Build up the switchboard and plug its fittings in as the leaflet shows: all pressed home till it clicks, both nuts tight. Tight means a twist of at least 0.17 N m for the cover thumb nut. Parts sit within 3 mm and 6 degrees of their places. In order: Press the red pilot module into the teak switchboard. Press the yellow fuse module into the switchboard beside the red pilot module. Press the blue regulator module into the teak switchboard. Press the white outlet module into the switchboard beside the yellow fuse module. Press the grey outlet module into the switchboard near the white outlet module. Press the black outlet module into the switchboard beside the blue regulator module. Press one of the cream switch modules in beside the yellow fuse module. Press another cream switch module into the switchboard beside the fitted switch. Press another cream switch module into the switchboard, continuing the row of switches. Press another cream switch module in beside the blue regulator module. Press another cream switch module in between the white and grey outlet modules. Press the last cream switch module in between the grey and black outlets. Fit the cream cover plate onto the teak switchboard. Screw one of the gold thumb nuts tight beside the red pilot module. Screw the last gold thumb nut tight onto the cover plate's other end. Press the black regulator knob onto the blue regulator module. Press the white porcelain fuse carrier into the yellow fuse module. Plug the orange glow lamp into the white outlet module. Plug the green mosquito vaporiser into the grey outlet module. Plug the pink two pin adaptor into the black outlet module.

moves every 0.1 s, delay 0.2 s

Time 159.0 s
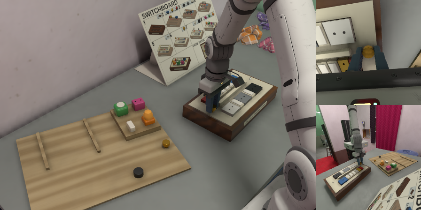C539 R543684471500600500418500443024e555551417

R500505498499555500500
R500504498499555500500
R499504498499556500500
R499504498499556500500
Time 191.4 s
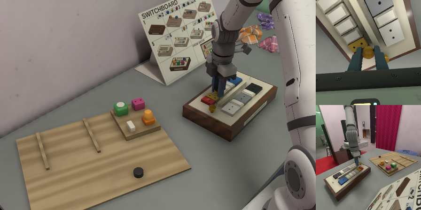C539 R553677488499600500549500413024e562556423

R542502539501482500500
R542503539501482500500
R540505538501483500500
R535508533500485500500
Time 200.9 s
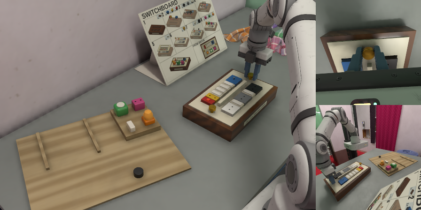C539 R585685519500600500570500428024e578582438

R500503500500556500500
R500503500500555500500
R500503500500555500500
R500503500500555500500
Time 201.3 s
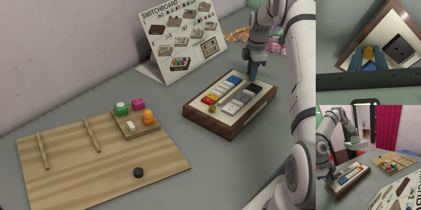C539 R585685519500600500499500400024e578581438

R500503500500556500500
R500503500500556500500
R500503500500555500500
R500503500500555500500
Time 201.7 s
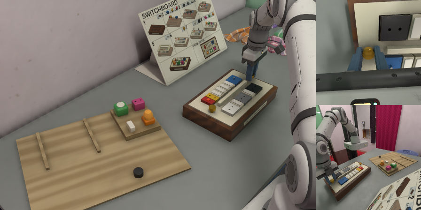C539 R585685519500600500430500429024e578582438

R500503500500555500500
R500502500500555500500
R500502501501555500500
R500502501501556500500
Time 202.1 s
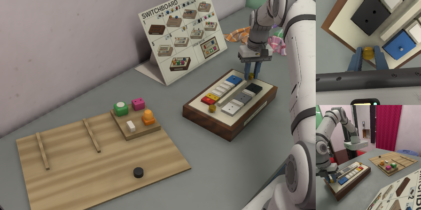C539 R585685519500600500400500498024e579582438

R500503501500556500500
R500503500500555500500
R500503500500555500500
R501503500500555500500
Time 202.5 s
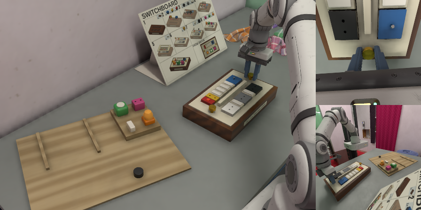C539 R585685519500600500427500568024e579582438

R501503500500556500500
R501503500500556500500
R501503500500555500500
R501503500500555500500
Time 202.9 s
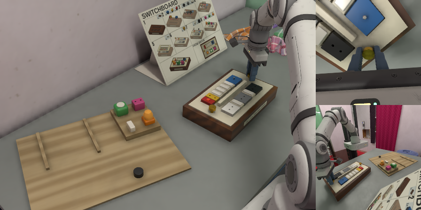C539 R585685519500600500495500600024e579582438

R501503500500555499500
R501503500500555500500
R501503500500555500500
R501503500500552500500
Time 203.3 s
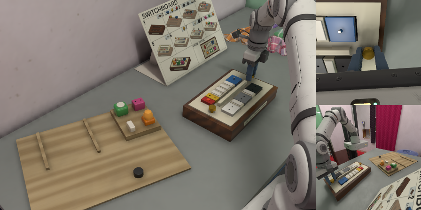C539 R585685519500600500566500575024e579581438

R501503500500534500500
R501503500500514500500
hold
hold
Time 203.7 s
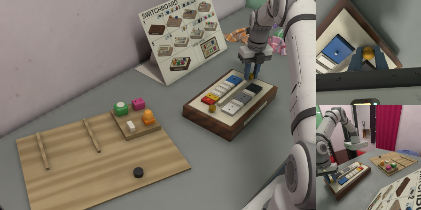C539 R585685519500600500599500516024e579581438

R501503500500492500515
R500503500500482500508
R500503500500465500500
R500503500500451500500
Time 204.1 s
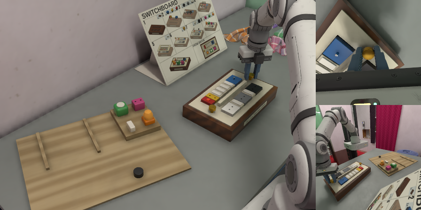C539 R585685519500600500598500522024e579581438

R500504499500443500500
R500504499500442500500
R500504499500442500500
R500504500500442500500
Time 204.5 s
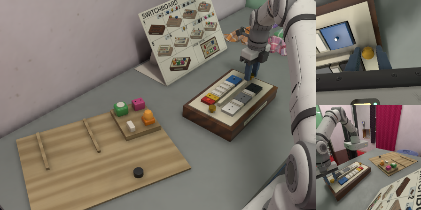C539 R585685519500600500563500578032e579581438

R500504500500442500500
R500504500500442500500
R500503500500442500500
R500503500500442500500
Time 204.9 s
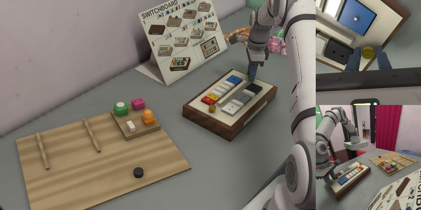C539 R585685519500600500487500599032e579581438

R500504500500443500500
R500504500500443500500
R500504500500442500500
R500503499500442500500
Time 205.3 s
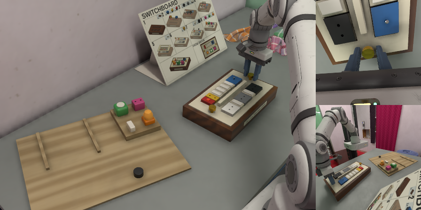C539 R585685519500600500426500567032e579582438

R500504499500442500500
R500504500500442500500
R500504500500442500500
R500504500500442500500
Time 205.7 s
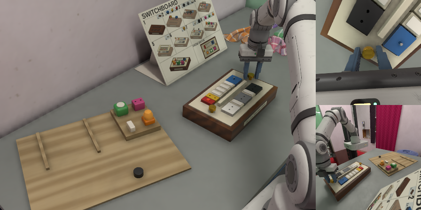C539 R585685519500600500402500483032e579582438

R500503500500442500500
R500504500500442500500
R500504500501442500500
R500504500501442500500
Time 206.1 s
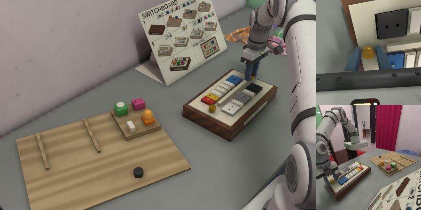C539 R585685519500600500437500423032e579582438

R500503500500443500500
R501504500500443500500
R501504500500442500500
R501503499500442500500
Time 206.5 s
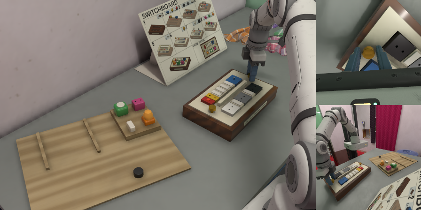C539 R585685519500600500512500401032e578582438

R500503500500442500500
R500503500500449500479
R500504500500486500500
R500504499500527500500
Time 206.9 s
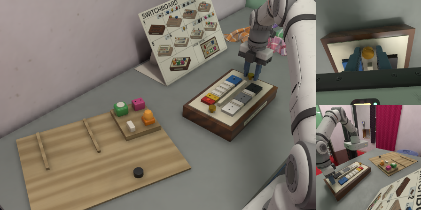C539 R585685519500600500580500440032e579582438

R500504499500550500500
R500504499500555500500
R500504499500556500500
R499504500500556500500
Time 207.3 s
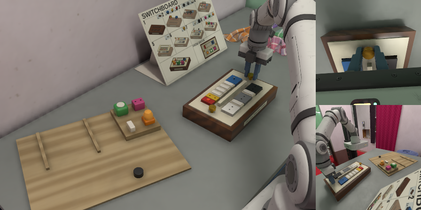C539 R585685519500600500563500422024e579582438

R499504500500555500500
R499504500500555500500
R499504500500555500500
R499504500500555500500
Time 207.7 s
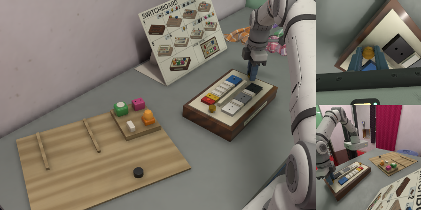C539 R586685519500600500491500400024e579582438

R499504501500555500500
R499504501500556500500
R499504501500556500500
R500504501500555500500
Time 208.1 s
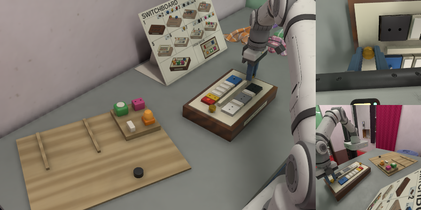C539 R585685519500600500431500428024e579582438

R500504501500555500500
R500504501500555500500
R500504501500556500500
R500504501500555500500
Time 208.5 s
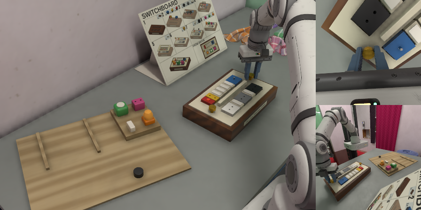C539 R585685518500600500400500507024e579582438

R500504501500555500500
R500503501500555500500
R501503501500556500500
R501504501500556500500
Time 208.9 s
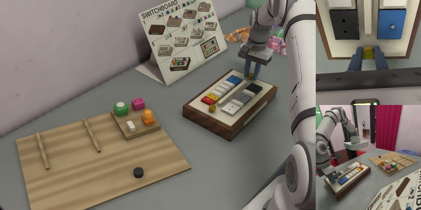C539 R585685519500600500433500574024e579581438

R501504500500555500500
R501504500500555500500
R501504500500555500500
R501504500500555500500
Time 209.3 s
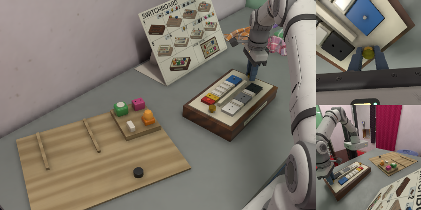C539 R585685519500600500504500600024e579581438

R501504500500555500500
R501503500500556500500
R501503499499556500500
R501503499499552500500
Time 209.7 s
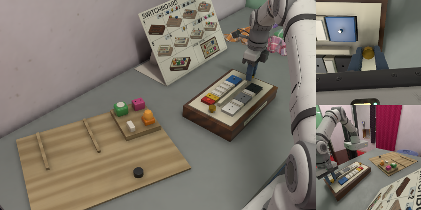C539 R585685519500600500573500569024e579581438

R501503499500534500500
R501503499500514500500
hold
hold
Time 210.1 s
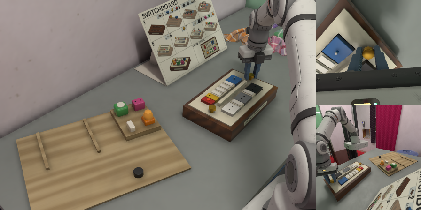C539 R585685519500600500599500517024e579581438

R501503499500492500515
R501503499500482500508
R500503499500465500500
R499504500499451500500
